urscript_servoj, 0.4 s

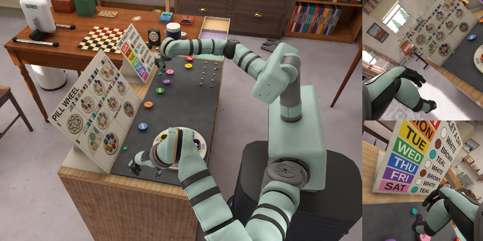R joints 89 72 -59 78 87 -104 105, 681 -414 45, -1 -2 -100, 69 -73 1, 12, tips 14 22 91, 14 57 91, 6 36 63. L joints 105 99 -52 116 124 -99 73, 510 299 209, 0 0 -100, -100 7 0, 45, tips 13 -11 105, 18 -69 106, 3 -68 105. Torso joints 114. Camera 325 713 881, 15 -68 -72, -98 -22 1
servoj([1.5530, 1.2492, -1.0332, 1.3623, 1.5215, -1.8070, 1.8344]) # right
rq_move(216) # right
set_thumb([0.014, 0.022, 0.091]) # right
set_index([0.014, 0.057, 0.091]) # right
set_middle([0.006, 0.036, 0.063]) # right
servoj([1.8308, 1.7321, -0.9152, 2.0319, 2.1659, -1.7227, 1.2777]) # left
rq_move(112) # left
set_thumb([0.013, -0.011, 0.105]) # left
set_index([0.018, -0.069, 0.106]) # left
set_middle([0.003, -0.068, 0.105]) # left
set_torso([0.114])

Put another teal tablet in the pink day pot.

servoj([1.5138, 1.2190, -1.0398, 1.3040, 1.4469, -1.7320, 1.8174]) # right
rq_move(215) # right
set_thumb([0.014, 0.021, 0.091]) # right
set_middle([0.006, 0.036, 0.062]) # right
servoj([1.8309, 1.7327, -0.9152, 2.0321, 2.1668, -1.7228, 1.2776]) # left
rq_move(111) # left
set_thumb([0.013, -0.010, 0.105]) # left
set_middle([0.003, -0.069, 0.106]) # left
